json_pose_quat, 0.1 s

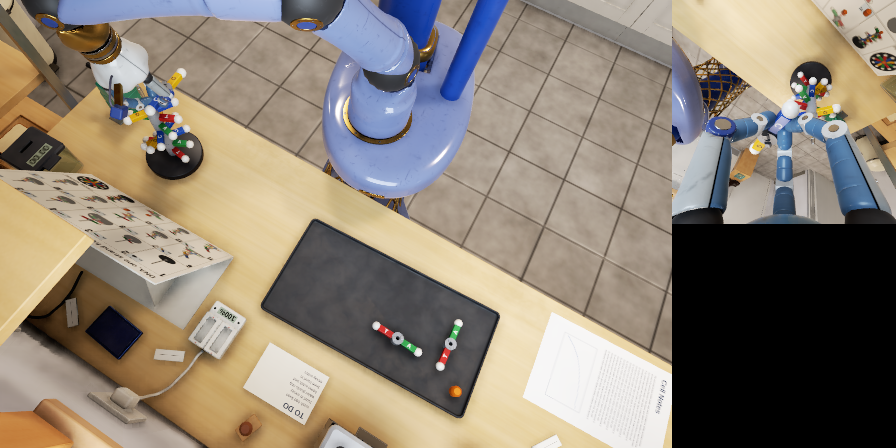R 266 -403 301, -19 9 -98, -10 -99 -7, 8, tips 0 -19 144, 7 5 142, -7 5 142. Base. Camera 677 28 961, -38 -5 -92, -28 96 6
{"arm": {"position": [0.266, -0.403, 0.301], "rotation": [0.040, -0.993, 0.047, 0.100], "gripper": 0.008, "thumb": [0.000, -0.019, 0.144], "index": [0.007, 0.005, 0.142], "middle": [-0.007, 0.005, 0.142]}, "base": [0.000, 0.000, 0.000]}

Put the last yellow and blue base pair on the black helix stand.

{"arm": {"position": [0.253, -0.449, 0.312], "rotation": [0.037, -0.994, 0.042, 0.098], "gripper": 0.000, "thumb": [0.000, 0.002, 0.133], "index": [0.006, -0.008, 0.137], "middle": [-0.007, -0.009, 0.137]}}
